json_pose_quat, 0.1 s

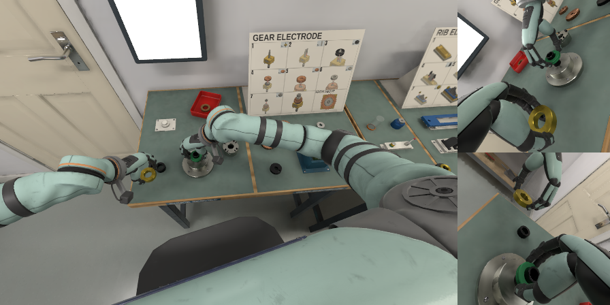R 410 -14 887, 0 0 -100, 49 87 0, 34, tips 13 15 104, 20 60 105, 5 63 105. L 380 135 909, 0 1 -100, -79 62 1, 38, tips 13 -13 104, 21 -64 106, 5 -63 106. Base. Head -17 56. Camera 91 -20 1426, 48 -17 -86, -30 -96 2
{"right": {"position": [0.410, -0.014, 0.887], "rotation": [0.002, -0.255, -0.967, 0.001], "gripper": 0.034, "thumb": [0.013, 0.015, 0.104], "index": [0.020, 0.060, 0.105], "middle": [0.005, 0.063, 0.105]}, "left": {"position": [0.380, 0.135, 0.909], "rotation": [0.000, 0.438, -0.899, -0.004], "gripper": 0.038, "thumb": [0.013, -0.013, 0.104], "index": [0.021, -0.064, 0.106], "middle": [0.005, -0.063, 0.106]}, "base": [0.000, 0.000, 0.000], "head": [-0.300, 0.978]}

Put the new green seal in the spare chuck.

{"right": {"position": [0.409, -0.014, 0.877], "rotation": [0.003, -0.317, -0.948, 0.002], "gripper": 0.019, "thumb": [0.014, 0.031, 0.101], "index": [0.019, 0.052, 0.104], "middle": [0.005, 0.054, 0.102]}, "left": {"rotation": [0.000, 0.438, -0.899, -0.005], "gripper": 0.024, "thumb": [0.015, -0.030, 0.101], "index": [0.019, -0.054, 0.103], "middle": [0.005, -0.055, 0.103]}, "head": [-0.298, 0.978]}
